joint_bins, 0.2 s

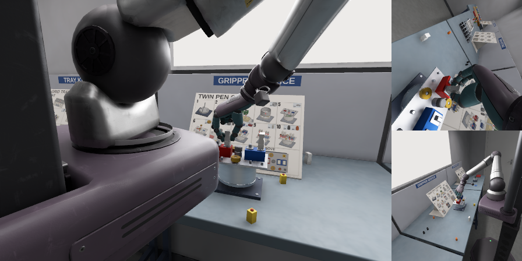R joints 68 58 70 118 -16 39 -114, 424 41 153, 33 14 -93, -33 94 2, 9, tips 14 34 124, 24 58 124, 5 58 123, -10 43 56, -22 42 51. Torso joints 786. Base. Camera -107 -240 311, 78 58 -23, 60 -80 1

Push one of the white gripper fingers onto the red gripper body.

127 129 127 128 127 127 128 0 128 128 128 128 128 128 128 128 128 128 128 128 128 128 128 128 128 128 128
